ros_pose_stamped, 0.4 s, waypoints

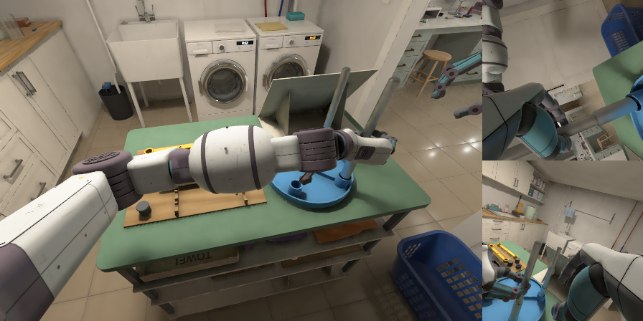R 698 -434 352, 11 38 -92, 75 57 33, 41, tips 21 27 153, 30 88 155, 6 89 154. L 696 -285 233, 91 -32 -28, 33 94 -1, 17, tips 22 -39 153, 30 -77 155, 6 -77 155. Base. Head 6 46. Camera 199 8 619, 69 7 -72, 10 -99 0
right_pose: {position: {x: 0.6981, y: -0.4338, z: 0.3522}, orientation: {x: -0.418, y: -0.885, z: -0.201, w: 0.031}}
right_gripper: {position: 0.0406}
right_thumb: {thumb_x: 0.0214, thumb_y: 0.0274, thumb_z: 0.1533}
right_index: {index_x: 0.0297, index_y: 0.0882, index_z: 0.1546}
right_middle: {middle_x: 0.0059, middle_y: 0.0886, middle_z: 0.1543}
left_pose: {position: {x: 0.6958, y: -0.2854, z: 0.2326}, orientation: {x: 0.131, y: 0.789, z: -0.103, w: 0.592}}
left_gripper: {position: 0.0173}
left_thumb: {thumb_x: 0.0222, thumb_y: -0.0390, thumb_z: 0.1528}
left_index: {index_x: 0.0300, index_y: -0.0769, index_z: 0.1551}
left_middle: {middle_x: 0.0064, middle_y: -0.0766, middle_z: 0.1546}
base: {forward: 0.0000, left: 0.0000, turn_left: 0.000}
head: {pan: 0.101, tilt: 0.799}

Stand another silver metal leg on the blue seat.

right_pose: {position: {x: 0.6984, y: -0.4338, z: 0.3522}, orientation: {x: -0.418, y: -0.885, z: -0.200, w: 0.031}}
right_thumb: {thumb_x: 0.0216, thumb_y: 0.0274, thumb_z: 0.1533}
right_index: {index_x: 0.0297, index_y: 0.0880, index_z: 0.1542}
right_middle: {middle_x: 0.0059, middle_y: 0.0882, middle_z: 0.1544}
left_pose: {position: {x: 0.6960, y: -0.2849, z: 0.2080}, orientation: {x: 0.131, y: 0.789, z: -0.103, w: 0.591}}
left_gripper: {position: 0.0028}
left_thumb: {thumb_x: 0.0249, thumb_y: -0.0617, thumb_z: 0.1450}
left_index: {index_x: 0.0293, index_y: -0.0606, index_z: 0.1497}
left_middle: {middle_x: 0.0064, middle_y: -0.0686, middle_z: 0.1506}
